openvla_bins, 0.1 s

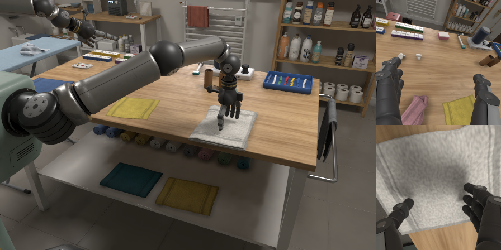R 157 -20 1172, 2 85 53, 50 -47 73, 91, tips 0 -55 144, 23 54 147, 0 53 147, -23 53 147. L -401 -404 1375, 49 12 86, 86 6 -50, 126, tips 0 76 145, 23 -74 147, 0 -74 147, -23 -74 147. Camera 1466, -1 -86 -51

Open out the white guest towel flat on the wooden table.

138 130 123 127 124 126 147 128 129 128 128 125 128 128 125 128 128 125 128 128 128 128 128 128 128 255 128 128 128 128 128 128 128 128 128 128 128 128
